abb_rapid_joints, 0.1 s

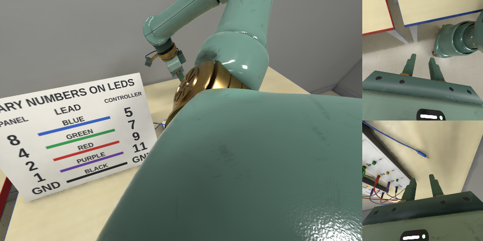R joints 47 124 -63 117 125 -95 7, 195 -595 138, -39 -15 -91, 35 -94 0, 34. L joints 81 80 -58 132 136 -97 -4, 390 263 184, 3 -38 -93, -100 -8 0, 34. Torso joints 216. Base. Head -82 50. Camera 132 -76 494, 9 -64 -77, -99 -14 0
T_ROB_R: MoveAbsJ [46.6,123.7,-63.1,116.7,125.2,-95.4,7.5], vmax, fine, tool0;
T_ROB_R: g_MoveTo 34.2;
T_ROB_L: MoveAbsJ [81.2,80.1,-58.2,132.2,135.6,-97.4,-4.1], vmax, fine, tool0;
T_ROB_L: g_MoveTo 34.1;
Set_torso [216.0];
Set_base [0.0,0.0,0.0];
Set_head [-82.0,50.1];

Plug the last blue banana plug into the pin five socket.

T_ROB_R: MoveAbsJ [46.6,123.1,-63.7,117.6,122.7,-95.2,6.3], vmax, fine, tool0;
Set_base [0.2,0.0,0.0];
